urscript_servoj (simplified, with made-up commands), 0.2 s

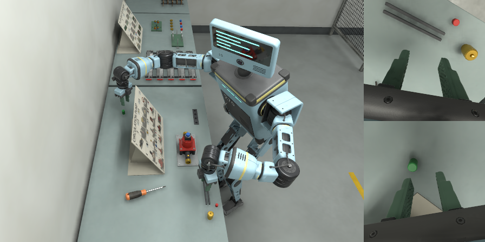R joints 104 49 -75 64 -99 94 74, 601 -437 87, -1 1 -100, -87 -50 0, 34. L joints 110 55 -81 101 89 -96 32, 507 313 127, -1 0 -100, 23 97 -1, 44. Torso joints 428. Base. Camera 1012 868 1260, -38 -60 -70, -86 50 4
right: servoj([1.8231, 0.8487, -1.3034, 1.1096, -1.7265, 1.6460, 1.2907])
right: rq_move(176)
left: servoj([1.9236, 0.9651, -1.4066, 1.7564, 1.5574, -1.6834, 0.5536])
left: rq_move(153)
set_torso([0.428])
set_base([0.000, 0.000, 0.0000])

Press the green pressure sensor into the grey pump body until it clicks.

right: servoj([1.8088, 0.7645, -1.3171, 0.9644, -1.7518, 1.5915, 1.2308])
left: servoj([1.9012, 1.0198, -1.4189, 1.6614, 1.5345, -1.6487, 0.4200])
set_base([0.000, 0.000, -0.0001])
